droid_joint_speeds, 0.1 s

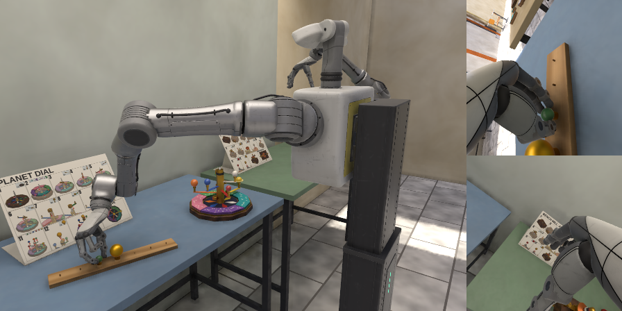R joints -9 90 58 122 98 -100 31, 408 -525 521, 0 0 -100, 100 0 0, 104, tips 9 -10 133, 25 112 135, 7 113 135, -11 113 131. L joints 79 56 -123 78 91 -80 129, 573 540 38, -37 -5 -93, 16 -99 -1, 19, tips 15 -31 134, 26 -66 135, 7 -67 135, -11 -43 71. Torso joints 790. Base. Camera -329 1010 611, 58 -77 -26, -80 -60 -1

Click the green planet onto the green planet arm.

[0.00, 0.00, 0.00, 0.00, 0.00, 0.00, 0.00, 0.00, 0.000, 0.000, 0.000, 0.000, 0.000, 0.000, 0.000, 0.000, 0.000, 0.000, 0.000, 0.000, 0.00, 0.00, 0.00, 0.00, 0.00, 0.00, 0.00, 0.89, 0.001, -0.009, 0.000, 0.000, 0.014, 0.000, 0.000, 0.014, 0.000, 0.000, 0.000, 0.000, 0.000, 0.000, 0.000, 0.00]
